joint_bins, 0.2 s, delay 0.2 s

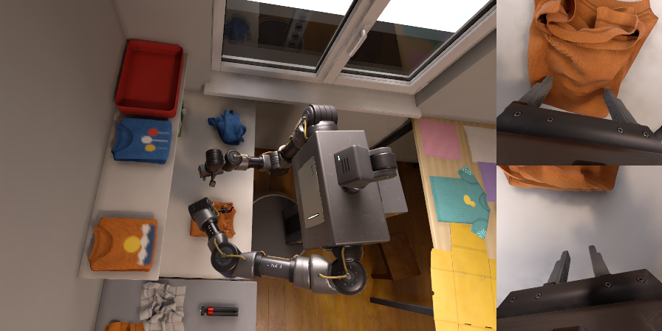R joints 5 -5 0 105 -1 -104 -100, 457 -211 73, 10 8 -99, 97 20 12, 36. L joints 66 -6 -106 62 -67 -15 -26, 478 -12 38, 1 0 -100, 7 100 0, 96. Torso joints 831. Base. Camera 489 202 1434, -16 -32 -93, -99 8 14

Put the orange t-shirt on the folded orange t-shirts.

130 129 125 126 129 128 134 84 129 129 130 130 126 127 133 222 128 128 128 128
